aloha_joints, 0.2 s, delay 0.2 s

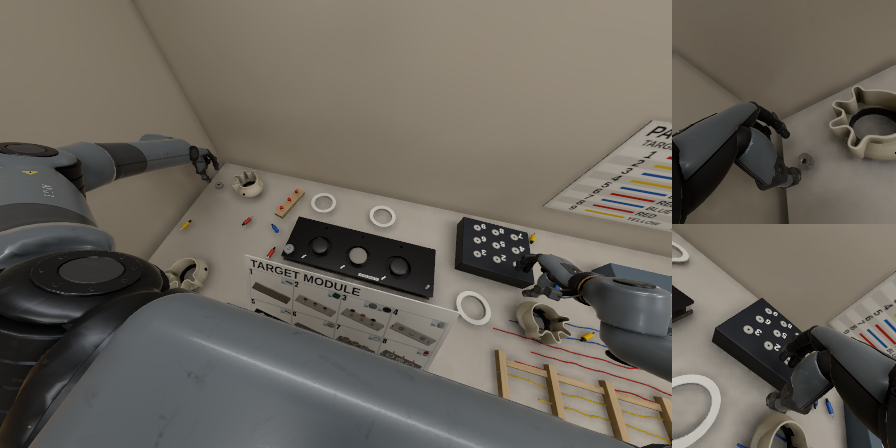R joints 38 104 -90 118 -2 -17 101, 451 -399 107, 0 1 -100, 100 2 0, 52, tips 17 12 124, 27 81 124, 6 81 125, -13 40 67. L joints 43 79 -78 61 101 -19 8, 567 651 79, 0 0 -100, -96 -28 0, 31, tips 17 -14 123, 26 -78 125, 6 -43 75, -13 -40 67. Torso joints 743. Base. Head 17 57. Camera 117 20 684, 52 16 -84, 29 -96 0
[0.758, 1.377, -1.369, 1.072, 1.755, -0.329, 0.136, 0.32, 0.017, -0.014, 0.123, 0.026, -0.078, 0.125, 0.006, -0.043, 0.075, -0.013, -0.040, 0.067, 0.657, 1.816, -1.566, 2.064, -0.033, -0.291, 1.770, 0.54, 0.017, 0.012, 0.124, 0.027, 0.081, 0.124, 0.006, 0.081, 0.125, -0.013, 0.040, 0.067, 0.743, 0.000, 0.000, 0.000, 0.299, 1.000]

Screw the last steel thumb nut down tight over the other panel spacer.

[0.726, 1.305, -1.324, 0.978, 1.801, -0.334, 0.049, 0.32, 0.017, -0.014, 0.124, 0.027, -0.078, 0.125, 0.006, -0.043, 0.075, -0.013, -0.040, 0.066, 0.657, 1.815, -1.566, 2.063, -0.032, -0.291, 1.768, 0.54, 0.017, 0.013, 0.124, 0.027, 0.081, 0.124, 0.006, 0.081, 0.125, -0.013, 0.040, 0.068, 0.742, 0.000, 0.000, 0.000, 0.299, 1.000]
